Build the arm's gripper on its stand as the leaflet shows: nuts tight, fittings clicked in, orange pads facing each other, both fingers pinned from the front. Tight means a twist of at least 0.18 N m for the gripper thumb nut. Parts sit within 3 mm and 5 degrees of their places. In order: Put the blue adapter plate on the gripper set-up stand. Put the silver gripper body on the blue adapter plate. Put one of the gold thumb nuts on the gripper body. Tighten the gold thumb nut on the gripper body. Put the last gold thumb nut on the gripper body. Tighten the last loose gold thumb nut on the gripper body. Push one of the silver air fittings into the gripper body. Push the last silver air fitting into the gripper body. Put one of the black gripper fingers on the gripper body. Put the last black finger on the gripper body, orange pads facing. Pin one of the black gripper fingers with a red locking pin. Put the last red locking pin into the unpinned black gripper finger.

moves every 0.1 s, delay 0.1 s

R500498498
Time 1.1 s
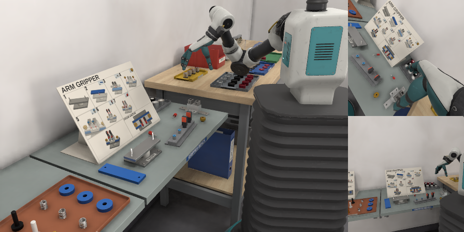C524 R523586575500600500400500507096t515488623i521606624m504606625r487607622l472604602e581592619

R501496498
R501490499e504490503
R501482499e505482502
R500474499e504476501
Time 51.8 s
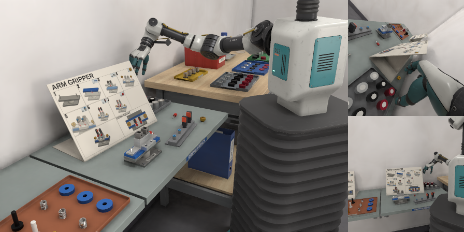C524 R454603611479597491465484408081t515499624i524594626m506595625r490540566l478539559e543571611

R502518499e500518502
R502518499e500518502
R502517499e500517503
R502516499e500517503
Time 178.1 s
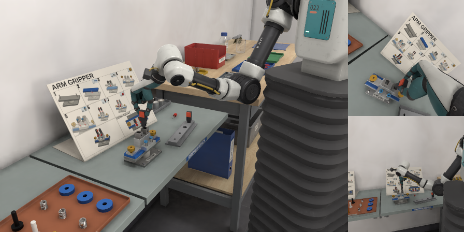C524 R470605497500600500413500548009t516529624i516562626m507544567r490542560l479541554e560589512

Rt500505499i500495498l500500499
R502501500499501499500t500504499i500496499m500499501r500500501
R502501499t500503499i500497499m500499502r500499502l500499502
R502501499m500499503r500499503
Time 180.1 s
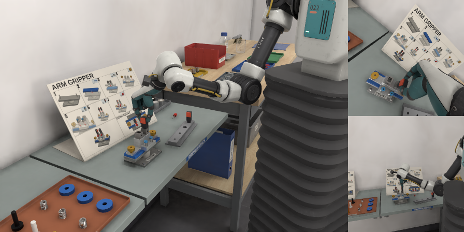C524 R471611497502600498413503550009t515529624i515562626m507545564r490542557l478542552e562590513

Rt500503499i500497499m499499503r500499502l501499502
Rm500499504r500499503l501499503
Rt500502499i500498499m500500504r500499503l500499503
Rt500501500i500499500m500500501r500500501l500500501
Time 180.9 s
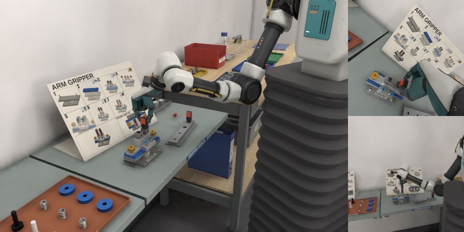C524 R471611497502600498413503550012t515527624i515563626m507544566r490541559l478541553e562590513

Rt500494500i500509500m500500504r500500503l500500502
Rt500498500i500505500m500500505r500500504
Rm500500505r500500504l500500502
R503493501m500500504r500500502
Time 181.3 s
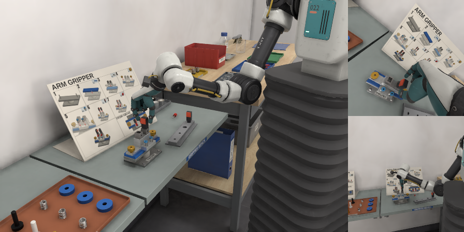C524 R471611497502600498413503550023t515521624i515573626m507544571r490541562l478541555e562590513

R506483505r500500502l500500502
R512480514502499499500r500500502
R522488528504498498500l500500502
R531498539505497498500r500499501
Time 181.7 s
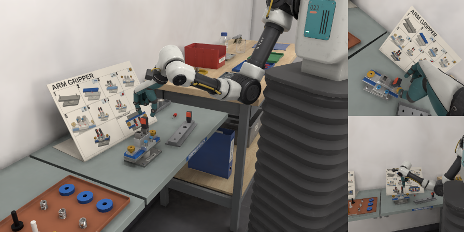C524 R474606502503600500413503549022t515521624i515573626m507544574r490541565l478541557e562590515

R534503544505496498500r500499501
R533505544505496498500l501499501
R533506544506497497500
R533506543506497497500
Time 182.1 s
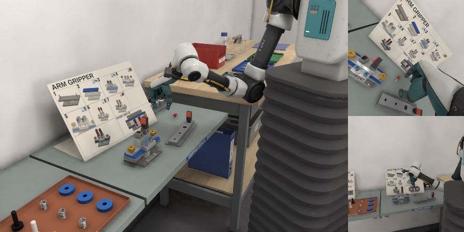C524 R486608518505600506411502545022t515521624i515573626m507544574r490540566l478540559e571595533

R533506543506496498500
R532506543506496498500
R532506543506497498500
R532507542506497498500
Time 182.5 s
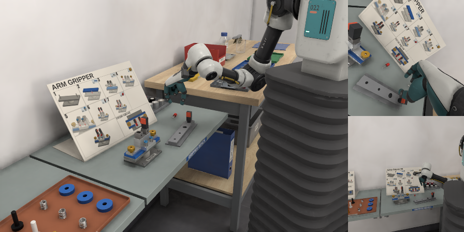C524 R501611540508598516408501540022t515521624i515573626m507544574r490540566l478540559e582593560

R530509538505497498500
R526513532504497498500
R518520521503498498500
R509523510
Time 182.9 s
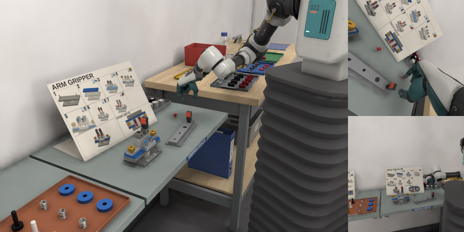C524 R513616557509597523407500536022t515521624i515573626m507544574r490540566l478540559e587572593

R503514502
R501504499
hold
hold
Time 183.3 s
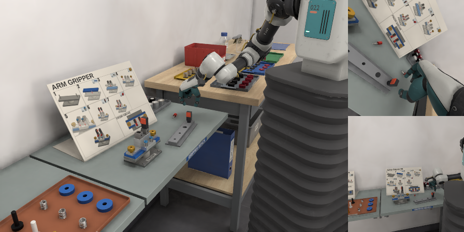C524 R514622558510597524407500536022t515521624i515573626m507544574r490540566l478540559e591571594

hold
hold
R498499497
hold
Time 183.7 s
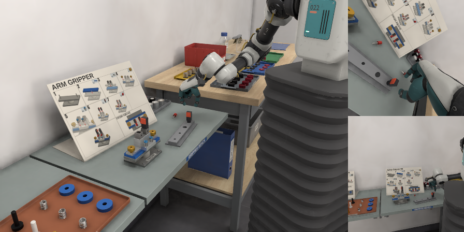C524 R514622559510597524407500536022t515521624i515573626m507544574r490540566l478540559e591571594

hold
R499499498
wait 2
R499507497
R498518496501500500500
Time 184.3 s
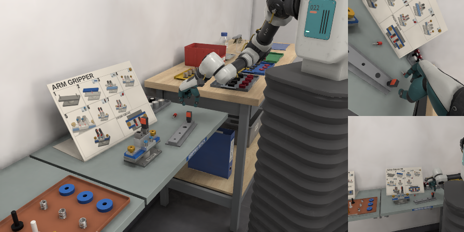C524 R514622558510597524407500536022t515521624i515573626m507544574r490540566l478540559e591572593

R498524496501501500500
R499522497
R499514499
R500506499
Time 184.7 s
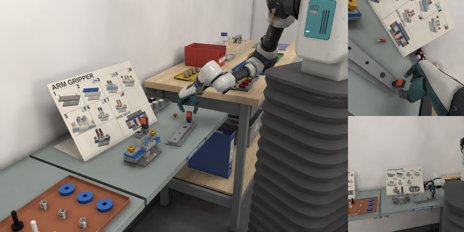C524 R513630557510596525407500536022t515521624i515573626m507544574r490540566l478540559e597581584

hold
hold
Rt500501500i500497499
Rt500510500i500493499
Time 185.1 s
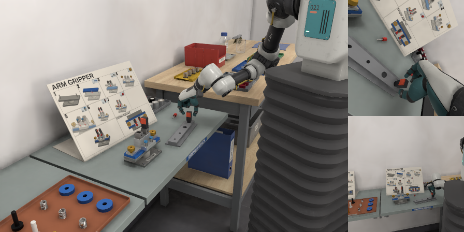C524 R513632558510596525407500536022t515521624i515573626m507544574r490540566l478540559e598581583

Rt500505500i500495500
Rt500504500i500496500
Rt500503500i500496500
Rt500499500i500499500
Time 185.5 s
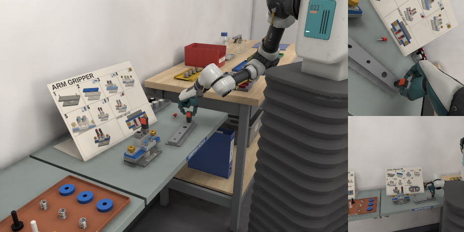C524 R513632558510596524407500536013t515528624i515567625m507544574r490540566l478540559e598581583

Rt501509498i501491498m500500499r500500499
Rt500501500i500499500m500500501r500501500
Rt501513497i502488497m500500499r500500499l500500499
Rt502524491i503477491m500500497r500500497l500500497
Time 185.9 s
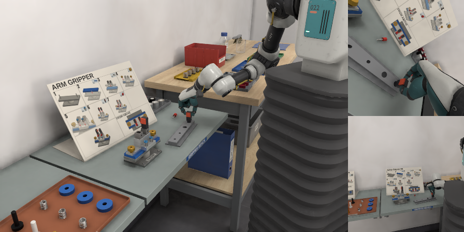C524 R513632558510596524407500536009t515530624i516564625m507543574r490540566l478540559e598581583

Rt503529488i505473488l501500497
Rt502524490i504476490m500500497r500500497
Rt502522492i504477491m500500497r500500497l501501498
Rt502519494i504480493m500500497l500501498
Rt501517495i503482494m500500497r500500497l500500498
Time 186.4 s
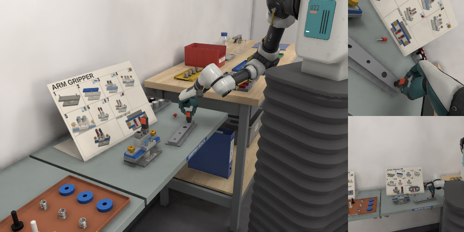C524 R513632558510596525407500536006t515532624i515563625m507544569r490540562l479540556e598581583

Rt501514496i503486496m500500497l500500498
R499497499t501512497i502489497m500500497r500501497l500501498
R499494499t500510497i501491497m500500497l500501498
R500489498t500508498i500492498m500501498r500501498
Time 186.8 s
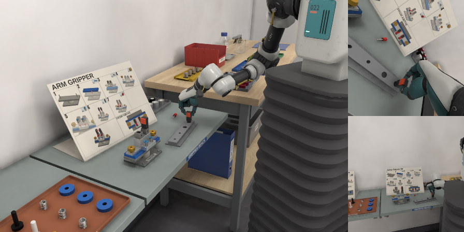C524 R513632558510596524407500536007t515531624i516563625m507544565r490540559l478541553e598581583

R500484498t500507498i500493498r500501499
R499481496499497499500t501507498
R496482492498493498500t501506498r500502499
R495486488497489496500t501507498
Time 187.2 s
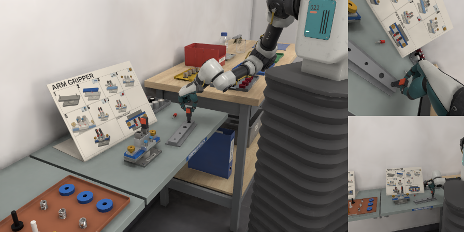C524 R513626557510597524406501535008t515531624i515564625m507545563r490541557l478541552e595578587

R494491485497486494500t501509498i502491497
R493494484496485493500t501512497i502488496
R492495483496485493500t501513496i502487496
R493495483497485493500t501515496i502486496
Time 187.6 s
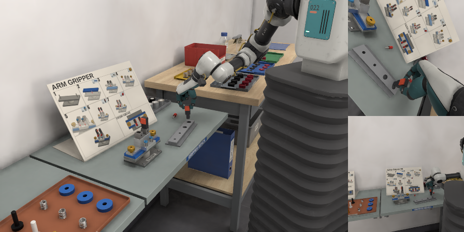C524 R511622552513597522402509517008t515531624i516563625m507545563r490543556l478541551e587570594

R493495483497485493500m500500499
R493495482498484493500l500501499
R493496482498484493500t501513496i502487496
R493496483499485493500t501510497i501489497
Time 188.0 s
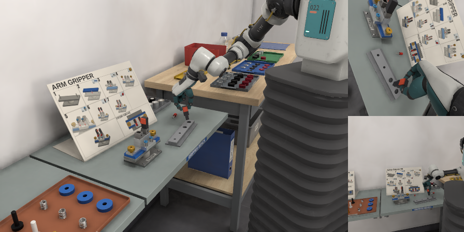C524 R508621546518596522402520493008t515531624i516563625m507545563r490543556l478542551e579567596

R493496483499485493500t501508498i501491498
R494495482499484493500t501507498i501493498
R496495483499483494500t501506498i501493498m500500501l501499501
R497495485498483495500t501504499i501495498m499500502r499500501
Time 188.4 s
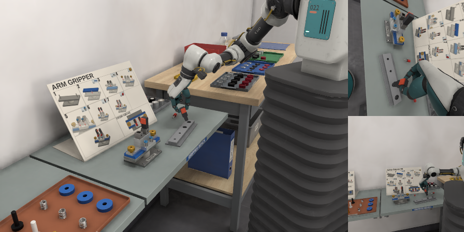C524 R506619539523594525409530471008t515531624i515563626m507545562r490543556l478542551e575571590

R499494487497483496500t500504499m499500503r500499502l501499502
R500493487496482498500t500508498i501492498m500500502
R501492488496482498500t501513496i502487496
R501493488495483498500t502518494i503482494m500500499r500501499l500500499
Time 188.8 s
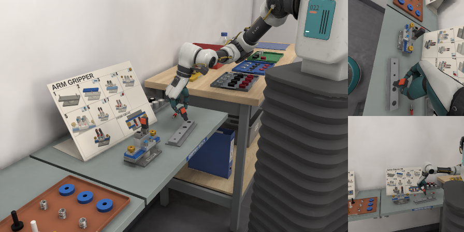C524 R505617534521594527421533448009t515530624i516563625m506544565r490542558l479541552e570569590

R501493488495483498500l500501499
R501493488496482497500t501516495i502483494m500501498r499501498l500501499
R501492488496482497500
R501491488496482497500t502516495
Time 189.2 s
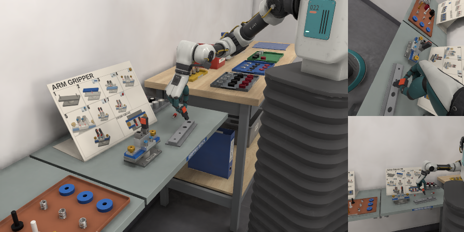C524 R506615529517595527439532427008t515531624i516563625m506545564r490543557l478542552e565563593

R501490487496482498500i503485495
R501488486496482499500t502515495
R502485486495483500500
R503483485494483501500t502514496
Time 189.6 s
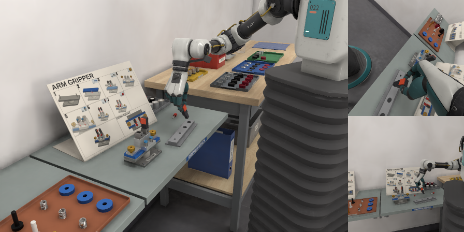C524 R506611525513596525462529412008t515531624i516563625m507545563r490543556l478542551e561561593

R503481484494483502500t502515496
R502480483493483502500
R502479483493483502500
R502479483492483501500
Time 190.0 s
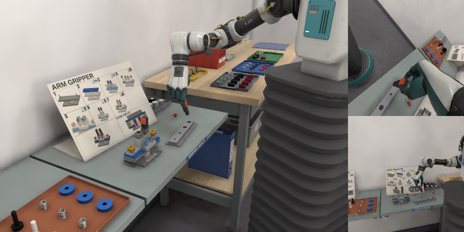C524 R507604518505598519485520403008t515531624i516563625m507545563r490543556l478542551e557555594

R502479484492484500500t501513496i501486496
R502479484493484500500i501487496
R502480484493483500500t501512496i501488496
R502481485493484500500t501510497i501489497
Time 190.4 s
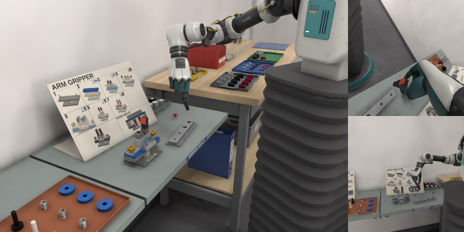C524 R507595512501600509509509401008t515531624i515563625m507545563r490543556l478542551e552553592

R501483487494486499500t501509497i501490497
R501488491496491499500
R501494495
Rt502511497i502489497
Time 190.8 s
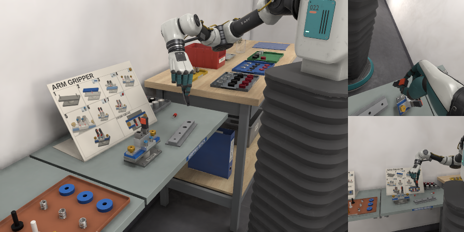C524 R508589507500600500528500404009t515531624i515563625m507545563r490543556l478542551e549557587

R500499499500500500500t502514496i502486496
Ri502486495
hold
Rt501514496i502487496 B503500500
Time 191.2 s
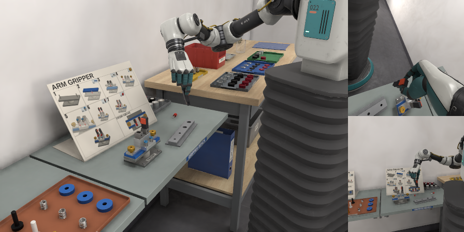C524 R508589506500600500529500404008t516531624i515563625m507545563r490543556l478542551e549558587

R501498499 B510501500
Rt501516495i502485495 B520501500
B529501499
Rt501515496 B536502499
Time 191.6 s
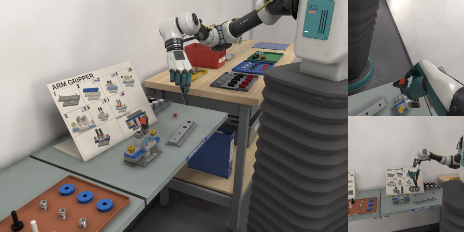C524 R506588505500600500529500404008t515531624i515563625m507545563r490543556l478542551e545557584

Rt501514496i502486495 B542502500
B545502500
Rt501513496i502487496 B544502499
B542502499
